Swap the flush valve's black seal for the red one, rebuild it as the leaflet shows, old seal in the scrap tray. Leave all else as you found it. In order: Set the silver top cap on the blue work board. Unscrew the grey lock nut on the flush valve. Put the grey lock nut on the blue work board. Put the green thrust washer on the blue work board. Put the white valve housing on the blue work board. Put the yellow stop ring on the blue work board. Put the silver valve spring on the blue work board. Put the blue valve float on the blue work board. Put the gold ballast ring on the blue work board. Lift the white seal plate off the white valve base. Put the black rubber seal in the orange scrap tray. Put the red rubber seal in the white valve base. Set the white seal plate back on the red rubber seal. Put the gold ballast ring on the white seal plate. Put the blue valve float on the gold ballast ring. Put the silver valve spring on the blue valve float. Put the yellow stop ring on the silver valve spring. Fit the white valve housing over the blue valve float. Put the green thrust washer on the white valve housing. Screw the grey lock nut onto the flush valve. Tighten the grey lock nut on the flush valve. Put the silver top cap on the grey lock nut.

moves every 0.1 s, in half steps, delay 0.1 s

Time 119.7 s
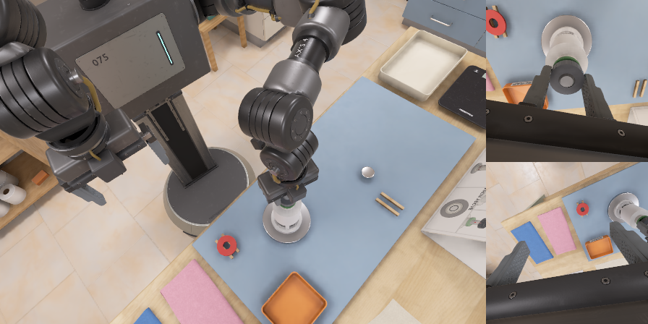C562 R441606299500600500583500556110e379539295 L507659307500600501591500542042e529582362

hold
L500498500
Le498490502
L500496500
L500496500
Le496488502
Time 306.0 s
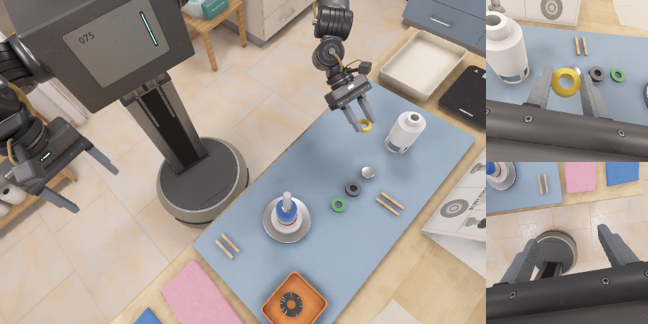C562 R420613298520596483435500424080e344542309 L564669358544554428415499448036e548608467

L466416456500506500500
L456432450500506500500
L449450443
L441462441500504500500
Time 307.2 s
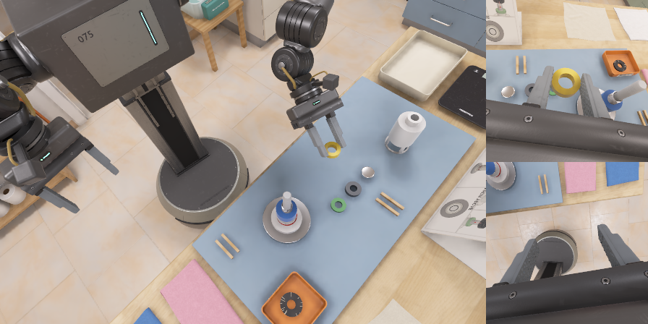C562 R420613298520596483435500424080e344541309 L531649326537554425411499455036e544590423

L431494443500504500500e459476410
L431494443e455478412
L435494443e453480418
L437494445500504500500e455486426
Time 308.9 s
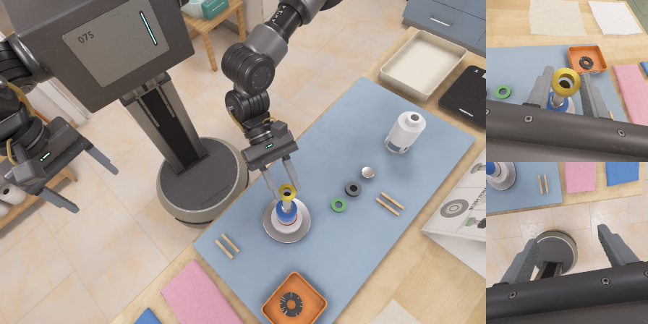C562 R420613298520596483435500424080e344541309 L507652305534555424409500459036e529588394

L500510500
L500512500
L502512502
L502512502
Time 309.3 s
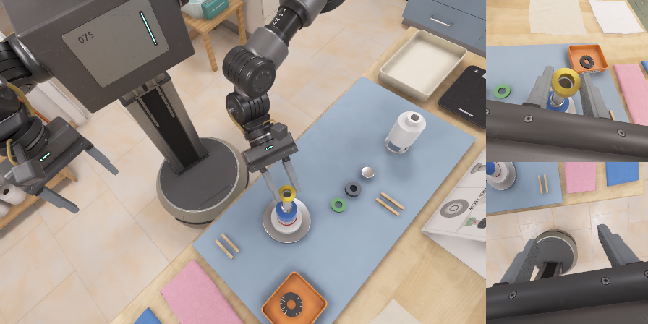C562 R420613298520596483435500424080e344541309 L507654305534555424409499459036e529589394

L500510500
L500512500
L498510502
L500510502
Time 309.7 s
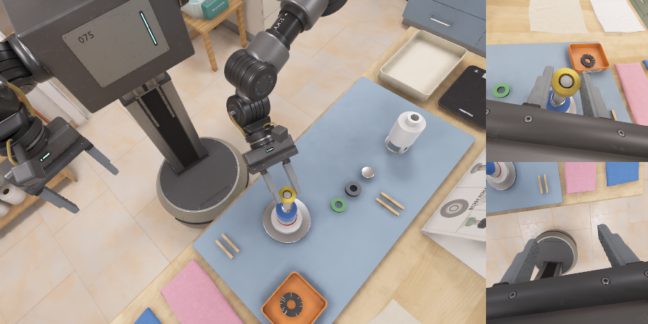C562 R420613298520596483435500424080e344541309 L507656305534555424409500459036e530591393

hold
hold
L500500502
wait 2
L500510502
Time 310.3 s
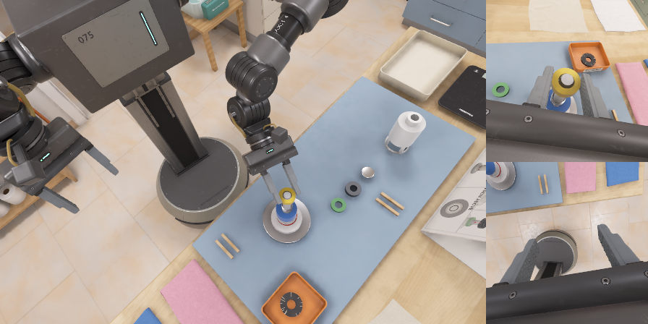C562 R420613298520596483435500424080e344541309 L507657305534555424409499459036e530592393

L500520502
L500526502
L500526502
L500528502
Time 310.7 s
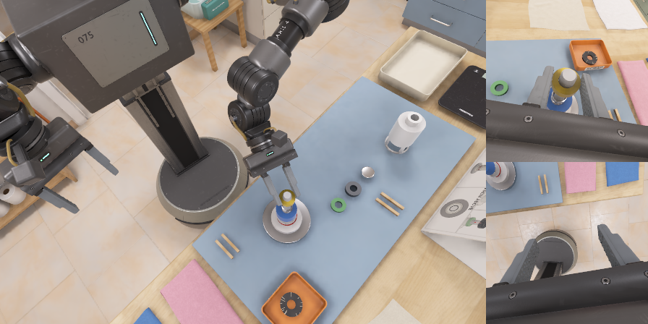C562 R420613298520596483435500424080e344541309 L507661305534555424409500459036e530595393

L500528502
L500528502500500498504e498514496
L500528502
L498528500
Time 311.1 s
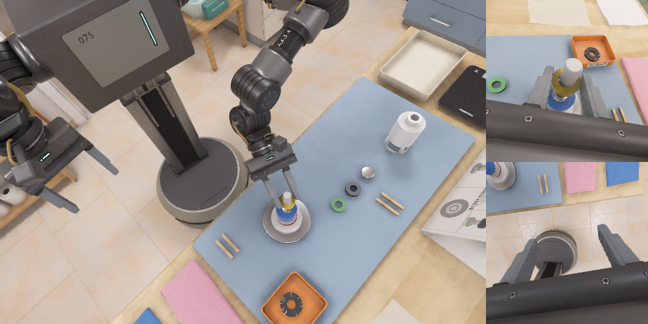C562 R420613298520596483435500424080e344542309 L507667305535554423409500459036e530598392

L498522500
L498514500
L500506502
hold
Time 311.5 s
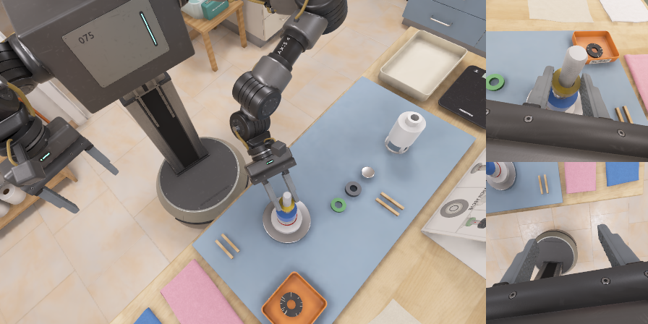C562 R420613298520596483435500424080e344542309 L507670305535554424409500459036e530601392

hold
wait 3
L500502500
L500504500
L500504500
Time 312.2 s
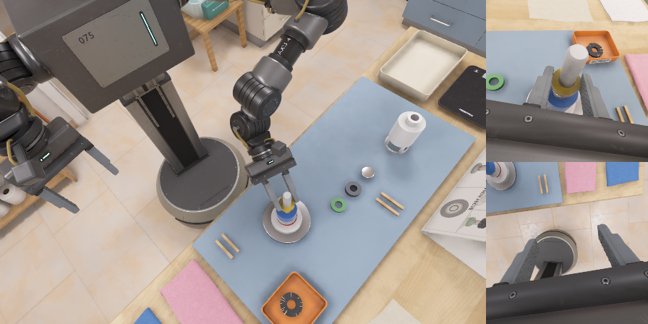C562 R420613298520596483435500424080e344542309 L507671305535554424409500459036e530601392

L500504500
hold
L500504500
L500504500
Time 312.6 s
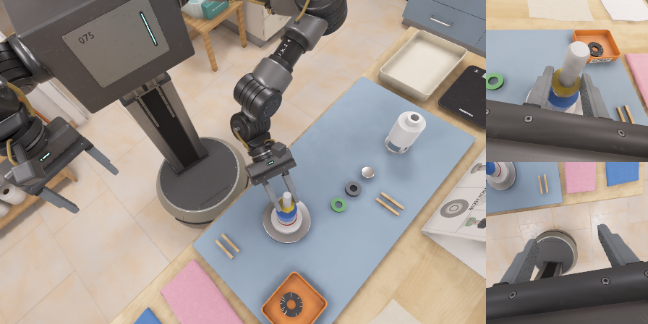C562 R420613298520596483435500424080e344542309 L507671305535554424409500459036e530602392

L500504502
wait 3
L500500500
L500498500500500500518
hold
hold
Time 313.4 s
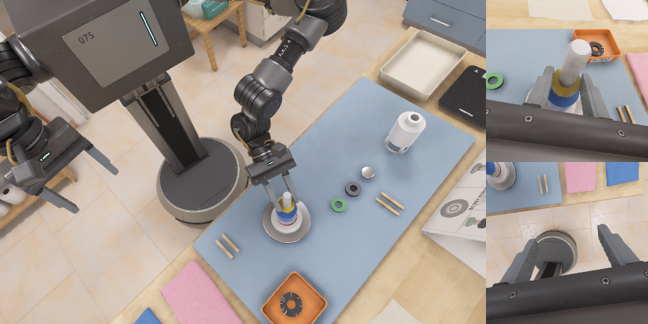C562 R420613298520596483435500424080e344542309 L507672305535554424409500459036e530602392

hold
hold
hold
hold
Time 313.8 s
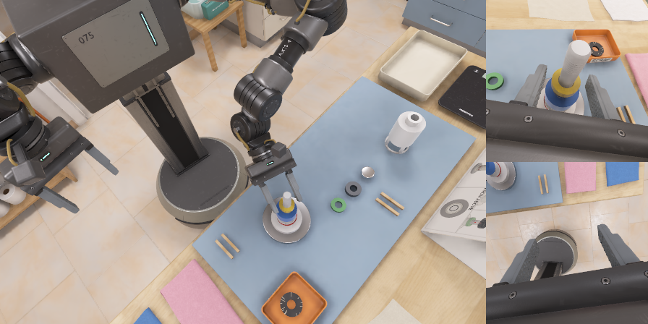C562 R420613298520596483435500424080e344542309 L507672305535554424409500459054e530602392

hold
L494496514
L488494528
L482490540
L482488542
L488486544502500502500
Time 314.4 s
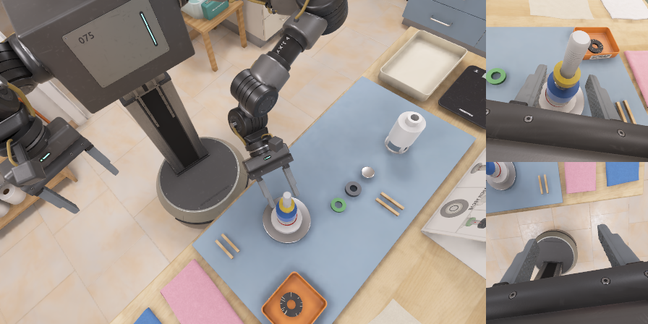C562 R420613298520596483435500424080e344542309 L505670311535554423409500459054e531601393

L502486548506500502500
L525484556512498506500e522464536
L549480562518496508500e533456562
L569478569524496512500e545456586
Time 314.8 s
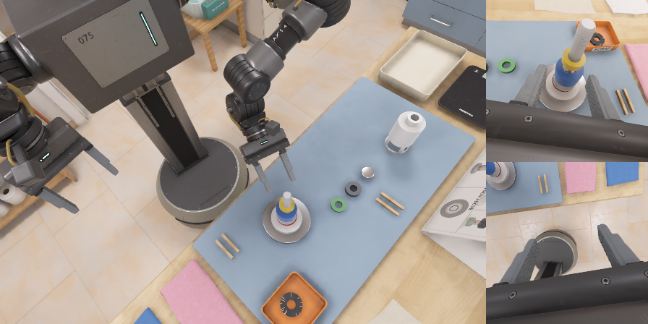C562 R420613298520596483435500424080e344541309 L506667321534559426409500458054e535595399

L575478573526496512500
L577476571526496512500
L575480571526496512500
L577480569526494512500
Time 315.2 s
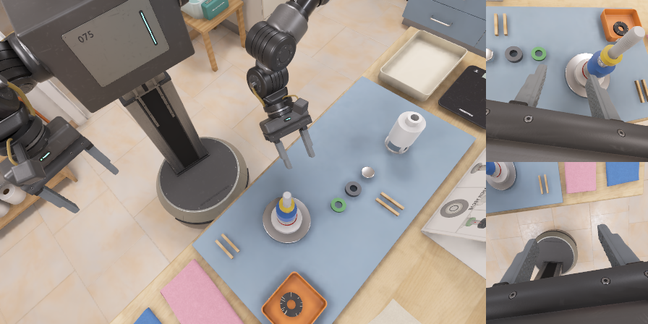C562 R420613298520596483435500424080e344541309 L521663335530573438410500456054e543589419

L579482569526494512500
L579486567526494512500e513482576
L581490567526496514500e509486568
L583494565526496514500
